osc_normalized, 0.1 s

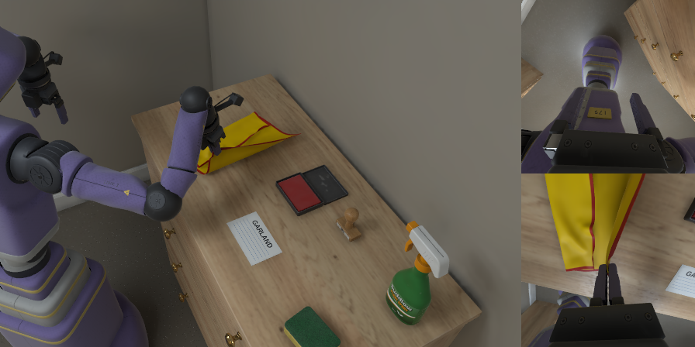R 288 -434 937, 22 -10 -97, -37 -93 1, 2. L 224 -34 988, 0 0 -100, 0 -100 0, 68. Camera -471 -773 1756, 65 19 -74, 30 -95 1

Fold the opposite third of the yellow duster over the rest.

[0.034, 0.103, -0.038, 0.005, -0.004, -0.027, 1.00, 0.000, 0.000, 0.000, 0.000, 0.000, 0.000, -1.00]
